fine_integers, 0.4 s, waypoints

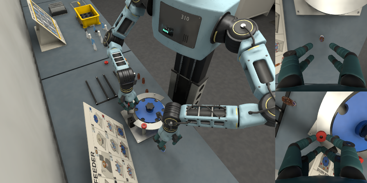R 361 -69 942, 0 0 -100, -31 95 0, 20, tips 18 -18 130, 19 19 130, -19 5 130, -19 -4 130. L 391 209 964, 0 0 -100, -95 31 0, 40, tips 19 28 131, 19 -29 131, -19 -28 131, -19 28 131. Base. Camera 742 396 1753, -46 -47 -76, -70 71 -2
36133,-6919,94174,-4915,31011,72,2023,1839,-1783,12972,1857,1861,13045,-1857,513,12984,-1857,-443,12988,39113,20942,96358,18442,-25412,34,4049,1890,2817,13141,1857,-2852,13112,-1857,-2777,13067,-1857,2783,13087,0,0,0

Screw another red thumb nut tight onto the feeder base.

35863,-7284,94229,-3256,31255,-67,552,1891,372,11992,1357,-1629,10947,-1857,-2601,10743,-1857,2733,10594,39018,20908,96408,18450,-25421,28,4029,1868,2796,13093,1857,-2855,13110,-1857,-2812,13073,-1857,2764,13080,3,2,0
